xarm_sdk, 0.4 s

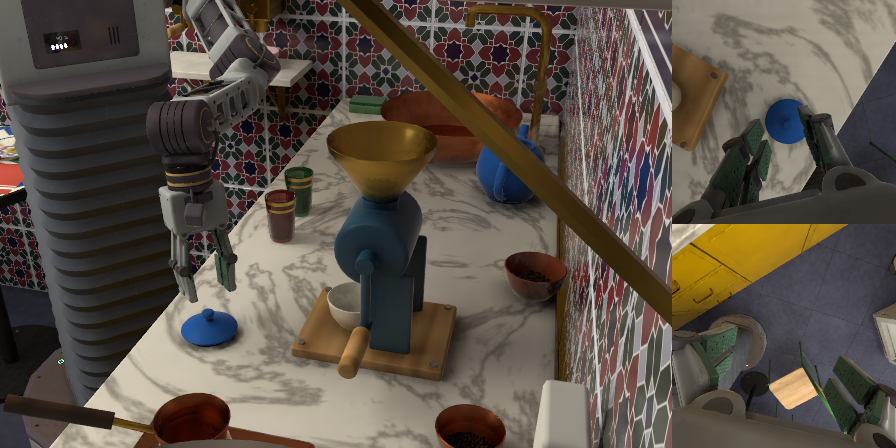R 465 -373 284, 0 0 -100, 0 -100 0, 112. L 743 -4 93, 18 0 -98, 0 -100 0, 47. Camera 1626 -281 669, -77 43 -47, 49 87 -1
right.set_servo_cartesian([464.5, -372.8, 283.9, 180.0, 0.1, 0.0])
right.set_gripper_position(849)
left.set_servo_cartesian([743.4, -3.8, 93.0, 179.9, -10.2, 0.1])
left.set_gripper_position(357)

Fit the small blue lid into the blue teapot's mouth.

right.set_servo_cartesian([464.4, -373.6, 283.7, 180.1, 0.1, 0.1])
left.set_servo_cartesian([744.0, -4.1, 85.5, 179.8, -10.4, 0.1])
